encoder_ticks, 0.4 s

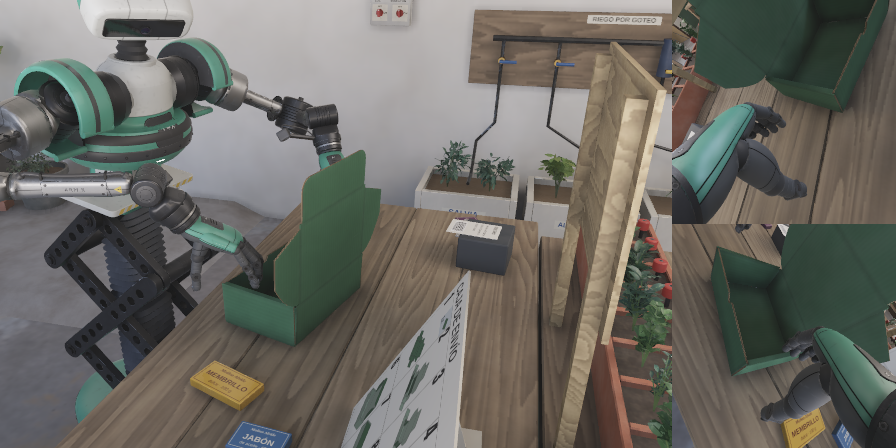R joints 42 82 -41 120 86 -50 -9, 457 -266 897, 0 0 -100, 75 66 0, 84, tips 15 -3 125, 21 96 126, 4 96 126, -12 96 122, -28 97 106. L joints 55 49 -50 116 60 -75 15, 479 116 886, -9 7 -99, -76 63 11, 83, tips 15 2 124, 21 -95 125, 4 -96 125, -13 -96 121, -28 -97 106. Torso joints 231. Base. Camera 1022 -994 1406, -39 82 -41, 90 43 0
2526,2985,1582,3410,3027,1474,1950,84,15,-3,125,21,96,126,4,96,126,-12,96,122,-28,97,106,2673,2600,1474,3362,2726,1193,2214,83,15,2,124,21,-95,125,4,-96,125,-13,-96,121,-28,-97,106,231,0,0,2048

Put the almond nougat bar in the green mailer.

2545,2903,1595,3221,3183,1369,1595,84,15,-2,125,21,96,125,4,96,126,-12,96,122,-27,96,106,2607,2688,1496,3456,2640,1166,2429,83,15,2,124,21,-96,125,4,-96,125,-13,-96,121,-28,-97,106,231,0,0,2048
